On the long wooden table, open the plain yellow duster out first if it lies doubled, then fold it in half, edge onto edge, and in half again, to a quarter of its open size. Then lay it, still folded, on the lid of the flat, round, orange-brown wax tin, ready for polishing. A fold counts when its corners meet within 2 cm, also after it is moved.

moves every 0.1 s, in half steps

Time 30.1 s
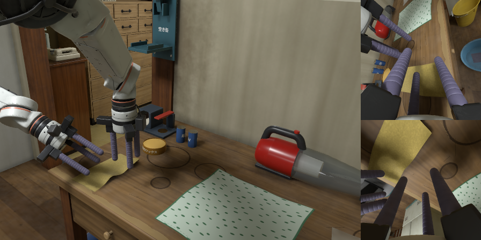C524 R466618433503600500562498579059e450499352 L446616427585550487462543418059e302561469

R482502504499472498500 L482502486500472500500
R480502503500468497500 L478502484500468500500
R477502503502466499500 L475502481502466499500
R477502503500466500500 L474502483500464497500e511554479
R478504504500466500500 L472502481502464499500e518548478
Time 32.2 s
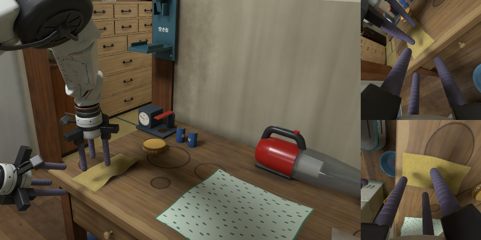C524 R442623436503600504458497591059e454505352 L425622413551549570555543429059e339576449

R497500500 L499500498
R498516501500498500500 L500516500498502501500
R500534503 L500532503
R500540503499498498500 L501536504e484538492
R501534502 L501534502500500500500
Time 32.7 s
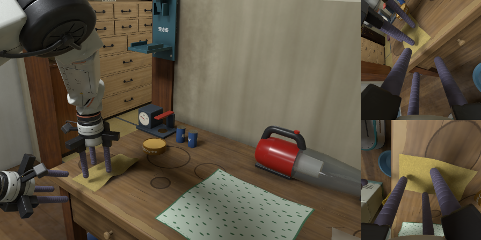C524 R442631437503600504457498590059e454509355 L426629414551550569555543428059e337581448

R499524498502498499500 L498528501
R496514495 L498520501
R490506487500500500500 L500512503
R484502480500502500500 L502508506
R480500475500504500500 L503504508
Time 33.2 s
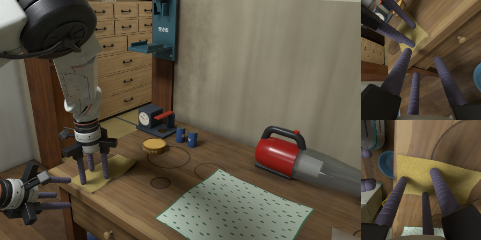C524 R440634434503600505457497590059e454509355 L427634415551550570554543428059e335585447

R478500472 L505502509
R479502470499502498500e502494493 L507502509
R482500474500504500500 L509502511
R488500481 L512500519
R494502492 L517498525
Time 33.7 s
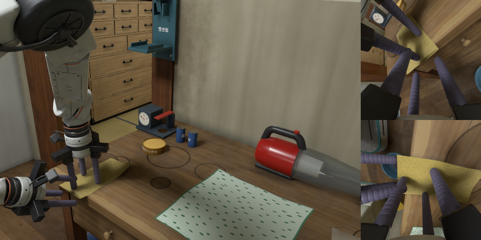C524 R436634428503600505460497592059e454506352 L430634419551550570555544428059e333587447

L516492523
L509486518
L505478509
L501474502
R498500497 L500478503e497498502
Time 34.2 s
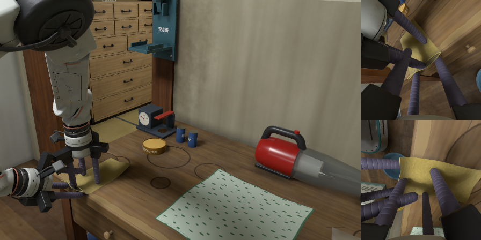C524 R436634428503600505460497592059e454506352 L433630422552550569554543428059e333585448

L502486506
R497498500 L503492508
R497496500 L502492506
R496486498 L501482504
R496476495 L501472502
